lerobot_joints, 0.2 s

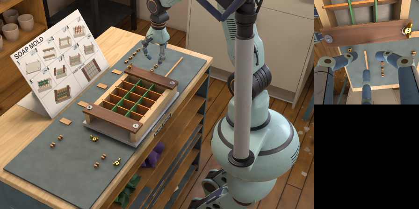R joints 13 9 115 3 48 21, 399 -92 163, 2 1 -100, 80 -59 1, 43, tips 0 -29 147, 25 14 146, -26 15 146. Torso joints 280. Base. Camera -287 1176 1168, 35 -66 -66, -88 -48 1
{"j1.pos": 13.4, "j2.pos": 9.3, "j3.pos": 114.5, "j4.pos": 3.3, "j5.pos": 47.8, "j6.pos": 21.0, "grip.pos": 30, "thumb_x.pos": 0.0, "thumb_y.pos": -29.2, "thumb_z.pos": 147.1, "index_x.pos": 25.1, "index_y.pos": 14.3, "index_z.pos": 146.1, "middle_x.pos": -26.0, "middle_y.pos": 15.0, "middle_z.pos": 146.4, "t1.pos": 280.0, "forward.pos": 0.0, "left.pos": 0.0, "turn_left.pos": 0.0}

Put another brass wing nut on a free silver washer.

{"j1.pos": 17.5, "j2.pos": 8.2, "j3.pos": 123.3, "j4.pos": 4.3, "j5.pos": 41.0, "j6.pos": 13.9, "grip.pos": 30, "thumb_x.pos": 0.0, "thumb_y.pos": -29.2, "thumb_z.pos": 147.1, "index_x.pos": 25.2, "index_y.pos": 13.8, "index_z.pos": 146.0, "middle_x.pos": -25.7, "middle_y.pos": 14.9, "middle_z.pos": 146.3, "t1.pos": 280.0, "forward.pos": 0.0, "left.pos": 0.1, "turn_left.pos": 0.0}
